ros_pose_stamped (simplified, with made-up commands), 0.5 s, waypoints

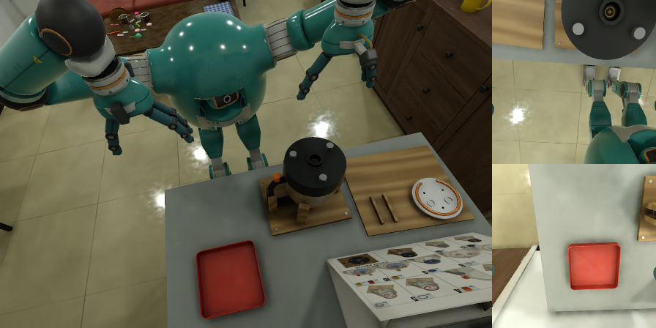R 449 -144 398, 0 0 -100, 0 100 0, 126, tips 0 -75 146, 12 74 147, -12 74 147. L 407 257 390, 0 0 -100, 0 -100 0, 126, tips 0 75 145, 12 -74 147, -12 -74 147. Base. Camera 802 20 784, -54 2 -84, 20 97 -11
right_pose: {position: {x: 0.4490, y: -0.1442, z: 0.3980}, orientation: {x: -0.001, y: -1.000, z: 0.000, w: 0.000}}
right_gripper: {position: 0.1261}
right_thumb: {thumb_x: 0.0000, thumb_y: -0.0749, thumb_z: 0.1456}
right_index: {index_x: 0.0115, index_y: 0.0736, index_z: 0.1467}
right_middle: {middle_x: -0.0115, middle_y: 0.0736, middle_z: 0.1467}
left_pose: {position: {x: 0.4071, y: 0.2566, z: 0.3897}, orientation: {x: 1.000, y: 0.001, z: 0.000, w: 0.000}}
left_gripper: {position: 0.1261}
left_thumb: {thumb_x: 0.0000, thumb_y: 0.0751, thumb_z: 0.1454}
left_index: {index_x: 0.0115, index_y: -0.0741, index_z: 0.1465}
left_middle: {middle_x: -0.0115, middle_y: -0.0741, middle_z: 0.1465}
base: {forward: 0.0000, left: 0.0000, turn_left: 0.000}

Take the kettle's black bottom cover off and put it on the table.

right_pose: {position: {x: 0.4487, y: -0.1447, z: 0.3981}, orientation: {x: -0.001, y: -1.000, z: 0.000, w: 0.000}}
left_pose: {position: {x: 0.4067, y: 0.2560, z: 0.3899}, orientation: {x: 1.000, y: 0.001, z: 0.000, w: 0.000}}
base: {forward: 0.0040, left: 0.0079, turn_left: -0.009}
